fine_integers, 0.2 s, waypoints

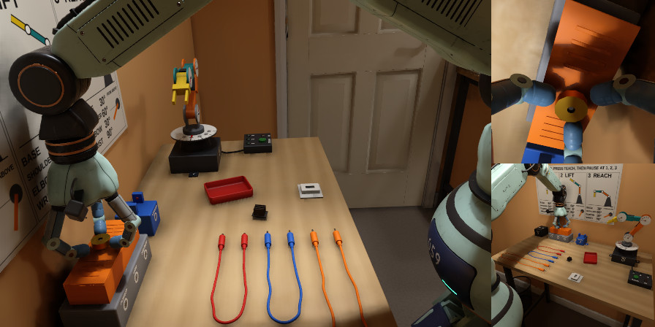R 609 55 92, -1 0 -100, 98 -21 0, 34, tips 0 -25 132, 22 12 133, -22 12 133. Base. Camera 371 509 433, 3 -90 -43, -100 0 -6
60878,5546,9221,24418,19765,-105,3388,0,-2495,13216,2168,1241,13272,-2156,1245,13274,0,0,0

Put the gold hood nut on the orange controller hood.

60833,5536,10097,23003,21387,-103,3435,0,-2487,13216,2201,1274,13299,-2155,1230,13238,-2,-18,0
